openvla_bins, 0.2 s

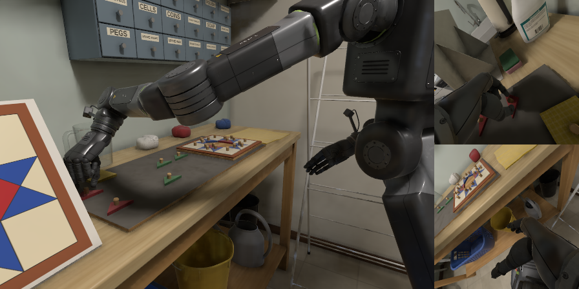R 358 74 913, -71 58 -40, -36 20 91, 96, tips 15 -12 123, 21 106 124, 4 106 125, -13 107 122, -28 104 102. L -331 103 652, 1 97 26, 52 -23 82, 11, tips 15 -28 124, 15 -65 125, 6 -44 74, -10 -41 66, -21 -39 59. Base. Camera 305, -1 -97 -26

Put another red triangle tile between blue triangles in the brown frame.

128 128 128 128 128 128 255 128 128 128 128 128 128 128 128 128 128 128 128 128 128 128 128 131 128 128 128 128 30 128 128 128 128 128 128 128 128 128 128 128 128 128 128 128 128 128 128
